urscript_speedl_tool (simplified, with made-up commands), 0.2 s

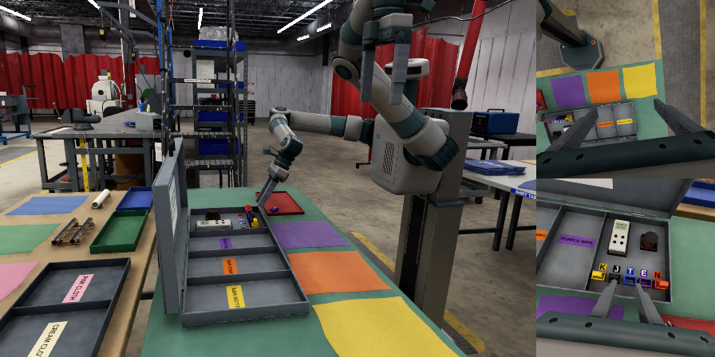R -23 438 1360, -47 88 -9, -19 0 98, 41. L 252 11 821, 0 100 0, 19 0 -98, 128. Base. Camera 537, 0 24 97, 100 -2 0

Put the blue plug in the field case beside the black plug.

right: speedl(in_tool([-0.025, 0.170, -0.020, 0.00, -0.61, -0.01]), a=5)
right: rq_move(174)
left: speedl(in_tool([0.000, 0.000, 0.000, 0.00, 0.00, 0.00]), a=5)
left: rq_move(0)
set_base([0.000, 0.000, 0.00])
